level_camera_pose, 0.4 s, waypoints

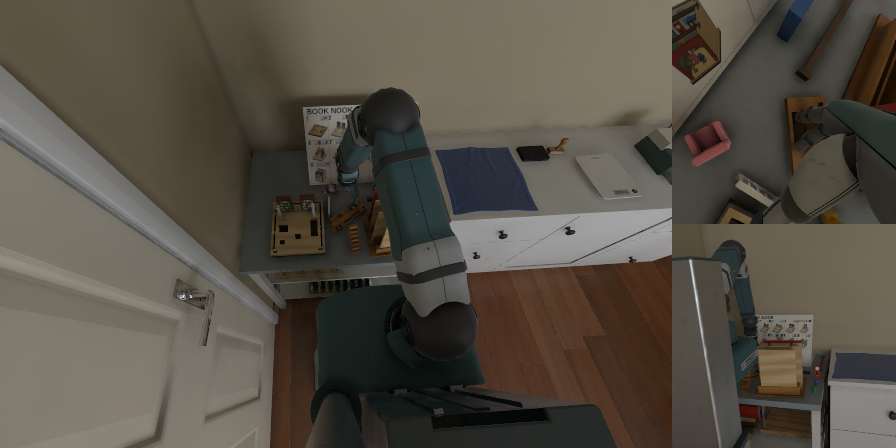R 6 835 566, -60 80 5, 80 60 -8, 96, tips 15 -12 123, 23 130 110, -1 105 127. Base. Head -3 61. Camera 1651, 0 88 48, 100 0 0
R501709392440580505580560492096t500500500i500500500m500500500 B500500500 E500500

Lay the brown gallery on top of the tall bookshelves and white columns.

R501709392440580507579560491096i503505495m510511496
